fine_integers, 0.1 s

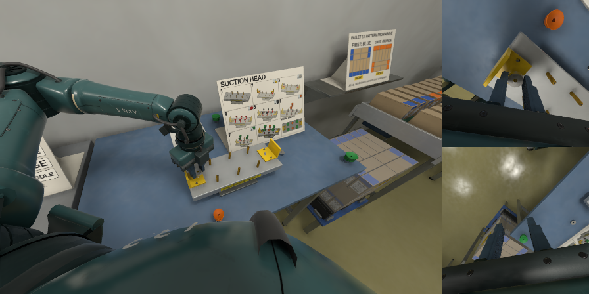R 390 -381 1152, 0 0 -100, 0 100 0, 40. L 343 160 959, 0 0 -100, 89 -46 0, 25. Base. Head 15 46. Camera 107 21 1340, 67 18 -72, 26 -97 0
38982,-38080,115228,-13,-31402,-2,4032,34341,15963,95947,-26836,-16281,-14,2461,0,0,0,2616,8032

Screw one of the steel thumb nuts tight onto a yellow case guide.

38978,-38074,115233,-12,-31403,0,4032,34341,15963,95847,-26840,-16280,-14,0,2,-2,0,2622,8030
